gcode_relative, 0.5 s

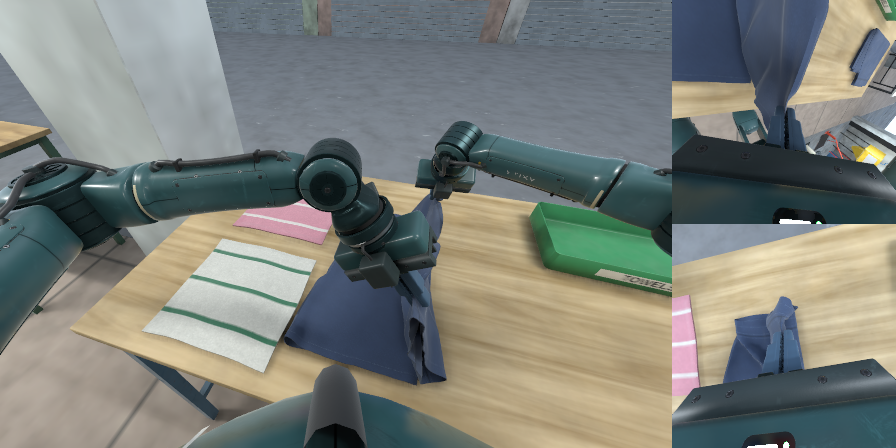R 648 -245 955, 49 -16 -86, -26 -97 3, 3. L 316 -112 1025, -17 -56 -81, -24 -78 58, 3. Base. Head 0 42. Camera 113 0 1341, 74 0 -67, 0 -100 0

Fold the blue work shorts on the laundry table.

T1 G91 G1 X11.0 Y31.3 Z-29.0 A-3.1 B-1.1 C0.3 S1.7
T2 G91 G1 X16.6 Y45.9 Z-48.7 A-0.1 B0.4 C0.5 S1.2
